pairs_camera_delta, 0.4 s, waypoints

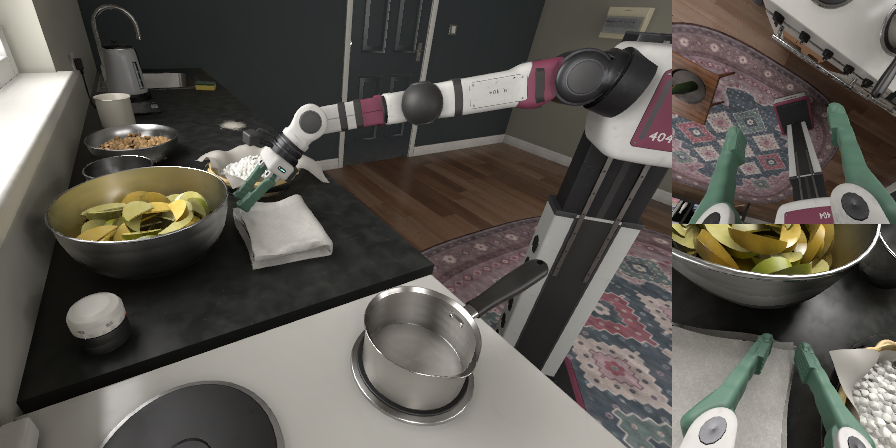R -192 -53 738, -68 72 15, -36 -51 78, 29. L 510 -24 263, -5 85 52, -95 -19 23, 100. Camera 398, 5 -85 -52

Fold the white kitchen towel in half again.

R: position x=+16 y=-25 z=-16 rotation rx=+2.0 ry=+2.4 rz=-3.1 grip=+1 | L: position x=+0 y=+0 z=+0
